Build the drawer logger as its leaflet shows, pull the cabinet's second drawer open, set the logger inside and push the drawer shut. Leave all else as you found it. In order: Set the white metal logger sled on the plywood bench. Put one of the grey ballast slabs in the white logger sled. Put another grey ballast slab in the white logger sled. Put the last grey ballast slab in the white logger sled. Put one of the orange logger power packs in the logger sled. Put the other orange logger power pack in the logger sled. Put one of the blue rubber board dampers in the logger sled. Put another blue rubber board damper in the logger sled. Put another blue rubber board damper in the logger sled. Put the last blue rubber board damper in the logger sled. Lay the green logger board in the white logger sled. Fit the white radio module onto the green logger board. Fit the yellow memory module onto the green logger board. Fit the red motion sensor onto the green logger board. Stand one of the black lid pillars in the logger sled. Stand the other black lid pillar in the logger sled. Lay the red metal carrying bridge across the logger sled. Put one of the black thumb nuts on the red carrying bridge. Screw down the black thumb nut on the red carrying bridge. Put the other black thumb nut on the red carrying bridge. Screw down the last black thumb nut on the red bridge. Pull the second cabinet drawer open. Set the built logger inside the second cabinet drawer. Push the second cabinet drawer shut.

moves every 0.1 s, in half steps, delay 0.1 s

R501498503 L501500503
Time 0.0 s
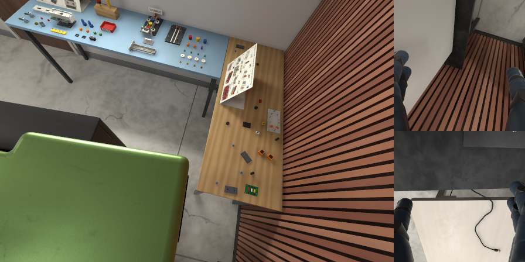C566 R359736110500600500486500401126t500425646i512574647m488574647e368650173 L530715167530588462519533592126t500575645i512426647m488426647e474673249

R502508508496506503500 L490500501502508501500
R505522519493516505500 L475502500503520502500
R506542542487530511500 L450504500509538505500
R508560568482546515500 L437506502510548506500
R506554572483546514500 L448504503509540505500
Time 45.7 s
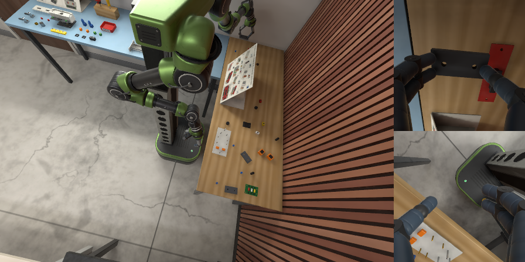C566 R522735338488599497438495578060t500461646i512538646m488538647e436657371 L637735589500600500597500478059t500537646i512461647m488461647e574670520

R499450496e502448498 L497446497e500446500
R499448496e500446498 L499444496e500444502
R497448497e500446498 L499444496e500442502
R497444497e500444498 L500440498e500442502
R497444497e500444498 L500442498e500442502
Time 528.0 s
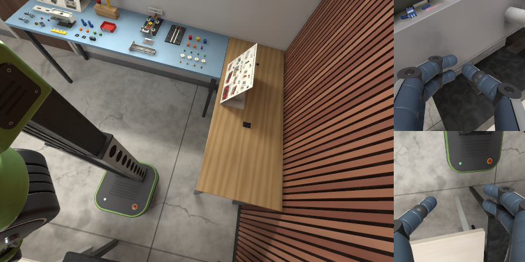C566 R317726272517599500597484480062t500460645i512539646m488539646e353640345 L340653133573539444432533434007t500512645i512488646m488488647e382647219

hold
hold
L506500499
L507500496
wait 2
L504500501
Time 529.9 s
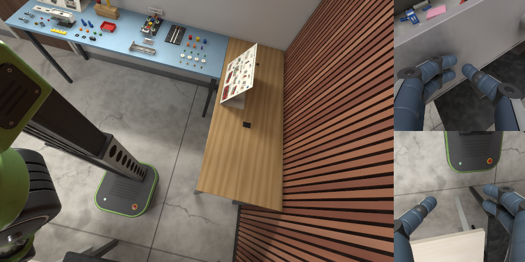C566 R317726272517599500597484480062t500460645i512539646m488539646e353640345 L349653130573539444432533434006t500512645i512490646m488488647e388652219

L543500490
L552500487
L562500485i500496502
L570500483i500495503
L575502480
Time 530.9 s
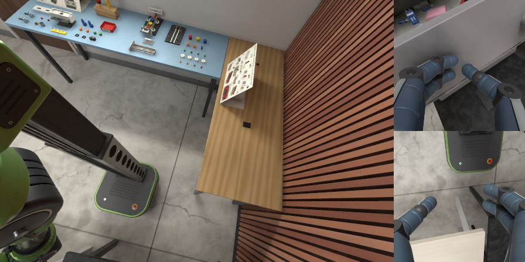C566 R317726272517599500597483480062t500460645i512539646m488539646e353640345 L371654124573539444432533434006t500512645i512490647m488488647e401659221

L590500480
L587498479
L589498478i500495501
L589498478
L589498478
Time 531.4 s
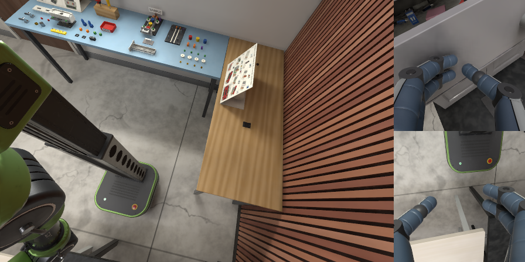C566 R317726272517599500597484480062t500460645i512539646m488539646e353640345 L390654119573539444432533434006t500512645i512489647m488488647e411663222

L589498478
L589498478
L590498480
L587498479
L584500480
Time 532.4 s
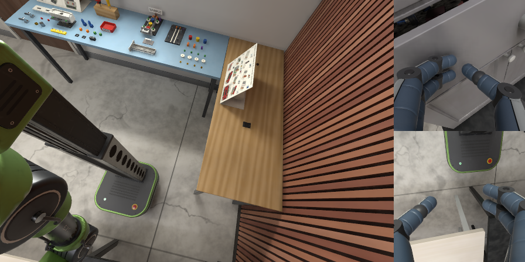C566 R317726272517599500597484480062t500460645i512539646m488539646e353640345 L422653111573539444432533434007t500512645i512488647m488488647e424666224

L541500492i500498501
L535500492i500498501
L531502492
L525500494
L521500495
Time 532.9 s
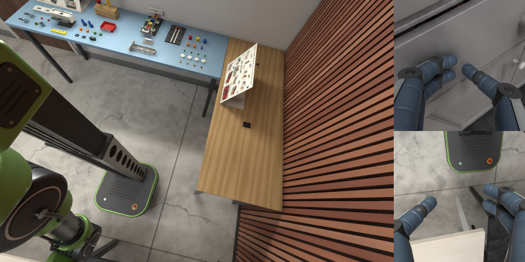C566 R317726272517599500597484480062t500460645i512539646m488539646e353640345 L429653110573539444432533434007t500512645i512488647m488488647e426667224

L517498496i500499500
L514498497i500501499
L512498499
hold
Li500497502
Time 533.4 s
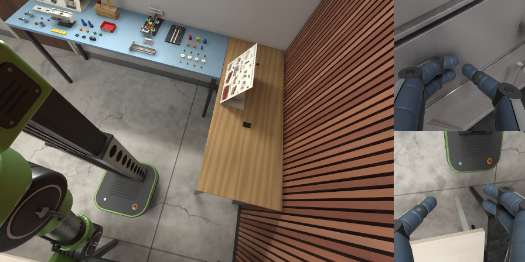C566 R317726272517599500597484480062t500460645i512539646m488539646e353640345 L431653109573539444432533434006t500512645i512491645m488488647e426667224

hold
L506500499i500495503
Li500494503
Li500493503
Li500493503
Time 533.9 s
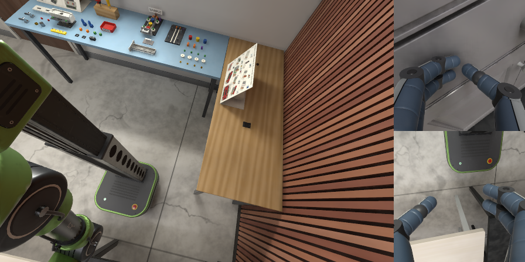C566 R317726272517599500597484480062t500460645i512539646m488539646e353640345 L431653109573539444432533434005t500512645i512492645m488488647e427667224

Li500492504
Li500491504
hold
Li500490504
hold
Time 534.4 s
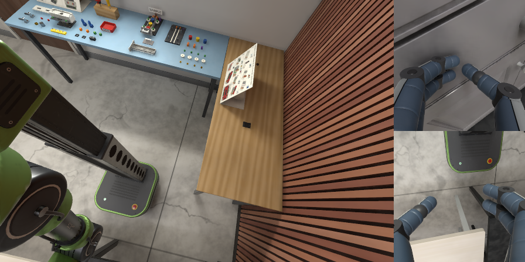C566 R317726272517599500597484480062t500460645i512539646m488539646e353640345 L431653109573539444432533434005t500512645i512492646m488488647e426667224

Li500490504
Li500489503
hold
Li500488503
Li500488504
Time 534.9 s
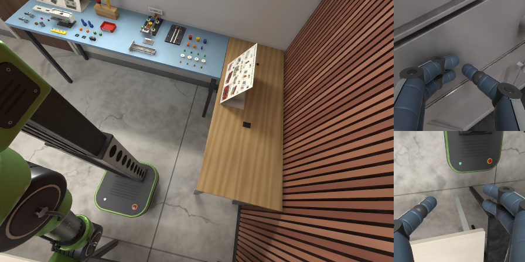C566 R317726272517599500597484480062t500460645i512539646m488539646e353640345 L431653109573539444432533434005t500512645i512491646m488488647e426667224

hold
Li500487504
hold
Li500487504
hold
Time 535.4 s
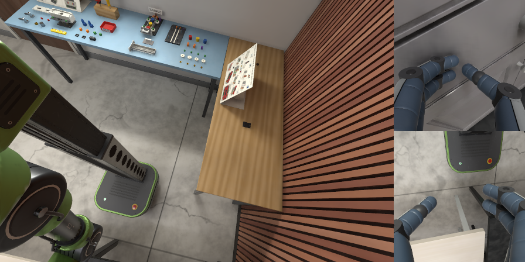C566 R317726272517599500597484480062t500460645i512539646m488539646e353640345 L431653109573539444432533434006t500512645i512491646m488488647e426667224

Li500486504
hold
hold
Li500485505
hold
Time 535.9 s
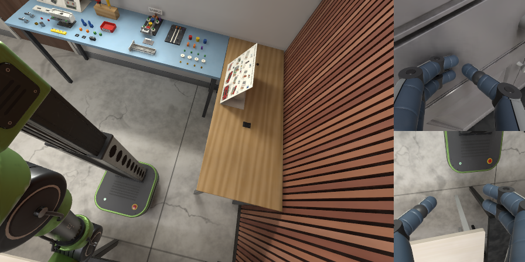C566 R317726272517599500597484480062t500460645i512539646m488539646e353640345 L431653109573539444432533434006t500512645i512490646m488488647e426667224

hold
hold
Li500485504
L506500501
L493500504
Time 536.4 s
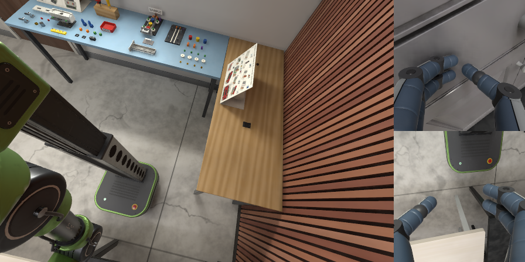C566 R317726272517599500597483480062t500460645i512539646m488539646e353640345 L431653109573539444432533434006t500512645i512490646m488488647e426667224

L474500510t500506500i500478503m500495500
L451500518t500514500i500469501m500486500
L428500524t500522500i500463497m500479500
L402500530t500526500i500472496m500476500
L384500532t500527500i500485498m500472500
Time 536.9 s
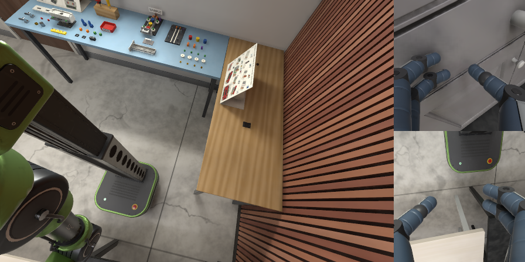C566 R318726272516599500597484480062t500460645i512539646m488539646e353640345 L423654111573539444432533434047t500529646i512456648m488473647e423666224

L375500534t500521500m500477500
L380498533
L400498528i500501500
L427498522
L458500514
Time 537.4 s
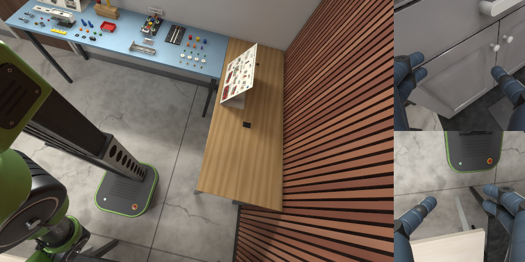C566 R317726272517599500597484480062t500460645i512539646m488539646e353640345 L400654117573539444433533434090t500553646i512446646m488447647e415664223

hold
hold
L500498502
hold
hold
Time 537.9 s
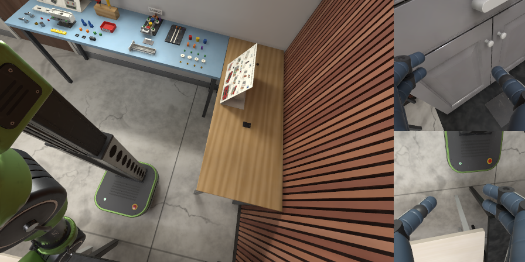C566 R317726272517599500597484480062t500460645i512539646m488539646e353640345 L396654118573539444432533434090t500554646i512447646m488447647e414664223

hold
hold
L500500502
hold
hold
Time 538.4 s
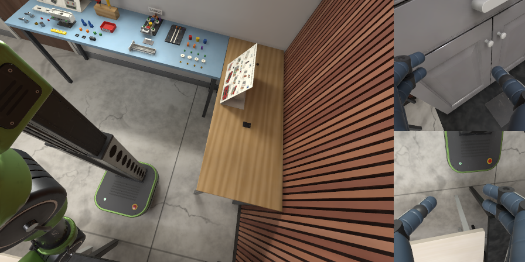C566 R317726272517599500597484480062t500460645i512539646m488539646e353640345 L396654118573539444432533434090t500554646i512447646m488447647e414664223

hold
hold
hold
hold
hold
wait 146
done
